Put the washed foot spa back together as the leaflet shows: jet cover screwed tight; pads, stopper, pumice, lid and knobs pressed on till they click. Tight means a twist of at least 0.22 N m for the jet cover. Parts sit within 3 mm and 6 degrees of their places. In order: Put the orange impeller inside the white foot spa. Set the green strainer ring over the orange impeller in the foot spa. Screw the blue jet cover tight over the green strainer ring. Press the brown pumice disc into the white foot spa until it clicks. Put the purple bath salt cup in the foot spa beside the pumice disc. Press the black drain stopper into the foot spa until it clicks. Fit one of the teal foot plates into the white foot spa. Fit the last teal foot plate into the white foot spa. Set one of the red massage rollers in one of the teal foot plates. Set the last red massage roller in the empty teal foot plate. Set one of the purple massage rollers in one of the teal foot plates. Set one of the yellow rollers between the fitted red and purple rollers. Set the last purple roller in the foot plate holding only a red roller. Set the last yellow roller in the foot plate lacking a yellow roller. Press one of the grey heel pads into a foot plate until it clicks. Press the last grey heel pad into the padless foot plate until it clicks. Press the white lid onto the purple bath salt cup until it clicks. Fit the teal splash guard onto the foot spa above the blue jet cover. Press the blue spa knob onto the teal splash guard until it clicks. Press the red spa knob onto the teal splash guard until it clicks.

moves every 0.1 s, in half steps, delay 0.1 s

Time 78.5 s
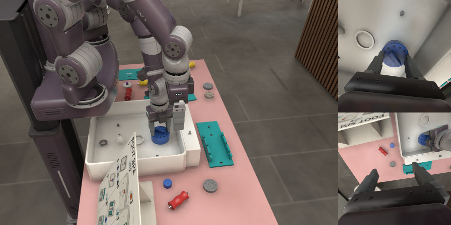C541 R505633400501600500486500599094e455529414 L490698449500600501585499552057e472576466

L498498500498428500500
L498498500500442500500
L498498502500460500500
L500500502500478500473
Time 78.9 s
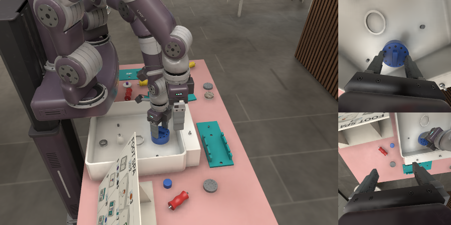C541 R505633400501600500486500599094e455529414 L490698449500600500549500587057e472575466

L500504502500492500500
hold
L498500502
hold
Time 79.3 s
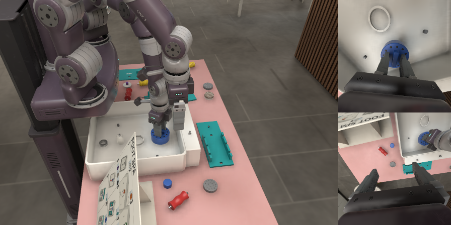C541 R505633400501600500486500599094e455529414 L490699449500600500543500590030e472576466

hold
hold
hold
L498498502500500500470
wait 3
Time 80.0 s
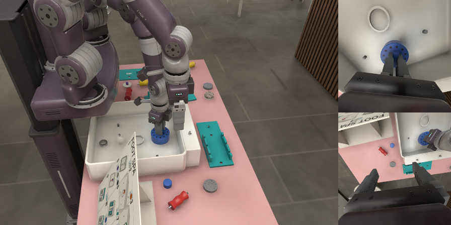C541 R505633400501600500486500599094e455529414 L490699449500600501543500590013e472576466

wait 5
L496500502500504500500
L496500502500512500500
L498502502500516500500
L498502502500518500500
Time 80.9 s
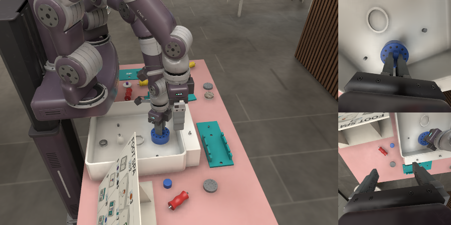C541 R505633400501600500486500599094e455529414 L490699449500600501550500587013e472576466

L498502502500518500500
L498502502500518500500
L498502502500520500500
L498500502500520500500
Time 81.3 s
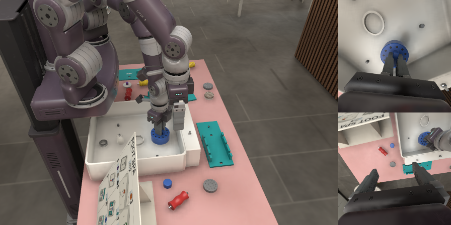C541 R505633400501600500486500599094e455529414 L490699449500600501562500579013e472576466

L498502502500518500500
L498502502500518500500
L498500502500518500500
L498500502500518500500
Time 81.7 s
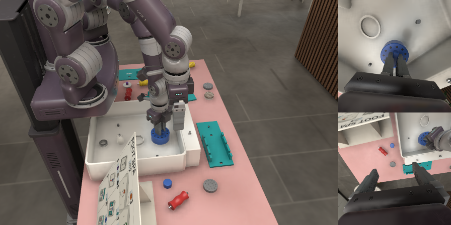C541 R505633400501600500486500599094e455529414 L490699449500600501572500570013e472576466

L498502502500518500500
L498502502500518500500
L498500502500518500500
L498500502500518500500
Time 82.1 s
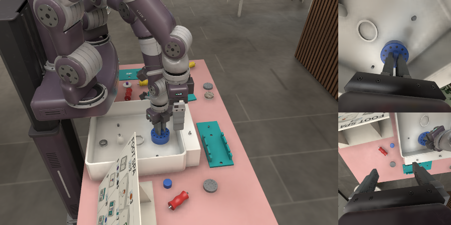C541 R505633400501600500486500599094e455529414 L490699449500600500581500559013e472576466

L498502502500518500500
L498502502500518500500
L498500502500518500500
L498500502500520500500
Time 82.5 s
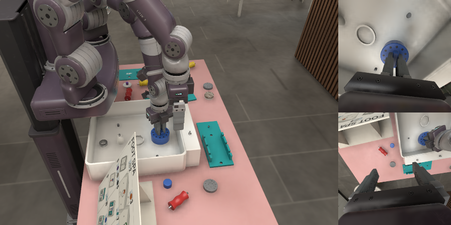C541 R505633400501600500486500599094e455529414 L490699449500600500588500547013e472576466

L498502502500518500500
L498502502500518500500
L498500502500518500500
L498500502500518500500
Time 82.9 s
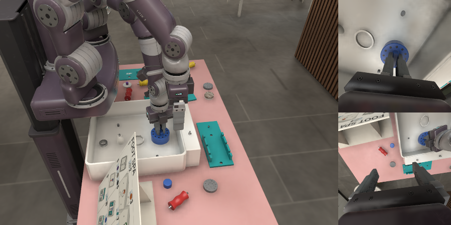C541 R505633400501600500486500599094e455529414 L490699449500600500594500534013e472576466

L498502502500518500500
L498502502500518500500
L498500502500518500500
L498500502500518500500
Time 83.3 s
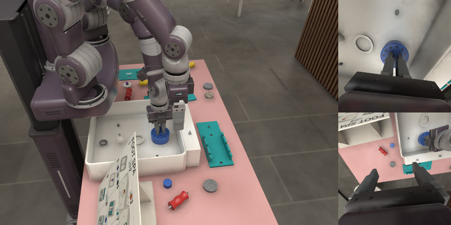C541 R505633400501600500486500599094e455529414 L490699449500600500598500521013e472576466

L498502502500518500500
L498502502500518500500
L498500502500518500500
L498500502500518500500
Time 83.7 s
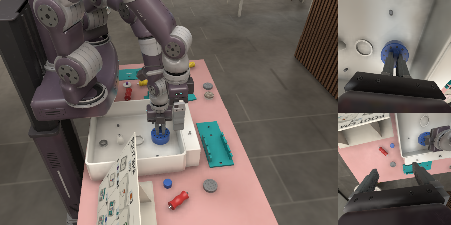C541 R505632400501600500486500599094e455529414 L490699449500600500600500509013e472576466

L498502502500518500500
L498502502500518500500
L498500502500518500500
L498500502500518500500
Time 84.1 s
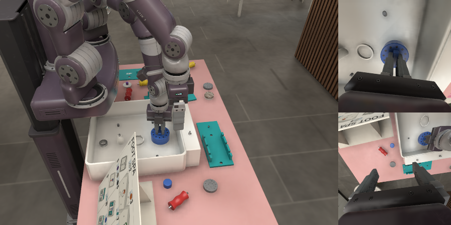C541 R505633400501600500486500599094e455529414 L490699449500600500600500493013e472576466

L498502502500518500500
L498502502500518500500
L498500502500518500500
L498500502500518500500
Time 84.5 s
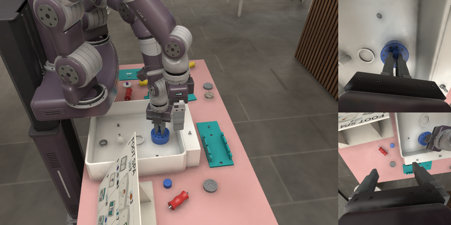C541 R505633400501600500486500599094e455529414 L490699449500600500598500479013e472576466

L498502502500518500500
L498502502500518500500
L498500502500518500500
L498500502500518500500
